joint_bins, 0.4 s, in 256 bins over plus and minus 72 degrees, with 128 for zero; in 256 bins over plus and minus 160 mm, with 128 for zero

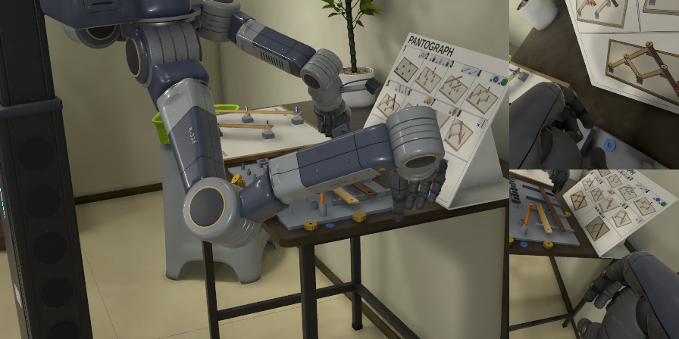R joints 90 51 -43 73 91 -109 -65, 354 -472 128, 6 30 -95, 70 66 26, 20, tips 15 30 124, 21 64 126, 4 64 125, -12 65 122, -28 67 109. L joints 5 82 -106 67 55 -89 118, 570 61 40, 0 0 -100, -66 -75 0, 12, tips 17 -27 107, 18 -66 108, 6 -43 74, -10 -40 66, -22 -39 60. Torso joints 502. Base. Camera -366 -1489 629, 40 86 -33, 90 -44 -6

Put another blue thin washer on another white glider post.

128 128 128 128 128 128 128 52 128 128 128 128 128 128 128 128 128 128 128 128 128 128 128 127 123 126 126 123 130 132 41 128 129 128 127 126 128 128 128 128 128 128 128 128 128 128 128 128 128 128
